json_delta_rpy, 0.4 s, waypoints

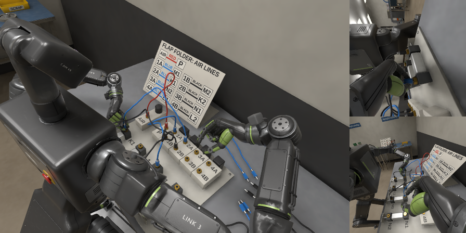R 268 -306 302, -60 38 -71, 53 85 0, 13, tips 15 27 124, 15 67 126, 7 43 74, -10 40 66, -22 39 59. L 298 90 66, 5 -79 -61, 99 11 -7, 0, tips 9 -40 122, 16 -55 125, 6 -45 63, -10 -43 56, -22 -42 51. Base. Camera -120 -462 826, 58 40 -71, 61 -79 6

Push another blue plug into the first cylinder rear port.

{"right": {"position": {"x": 0.9, "y": 1.1, "z": 0.2}, "rotation": {"roll": -0.1, "pitch": 0.0, "yaw": 0.0}, "thumb": {"thumb_x": 0.1, "thumb_y": -0.1, "thumb_z": 0.0}, "index": {"index_x": -0.1, "index_y": 0.7, "index_z": -0.4}, "middle": {"middle_x": -0.1, "middle_y": 0.1, "middle_z": 0.2}, "ring": {"ring_x": 0.0, "ring_y": 0.0, "ring_z": 0.1}, "little": {"little_x": 0.2, "little_y": 0.0, "little_z": 0.0}}, "left": {"position": {"x": -0.9, "y": 4.4, "z": -4.0}, "rotation": {"roll": 0.5, "pitch": 0.0, "yaw": 0.1}, "thumb": {"thumb_x": 8.5, "thumb_y": -21.5, "thumb_z": -9.1}, "index": {"index_x": 4.9, "index_y": 26.7, "index_z": -12.7}, "middle": {"middle_x": -0.1, "middle_y": 0.5, "middle_z": 0.5}, "ring": {"ring_x": 0.0, "ring_y": 1.0, "ring_z": 1.0}, "little": {"little_x": 0.6, "little_y": 0.7, "little_z": 0.1}}}
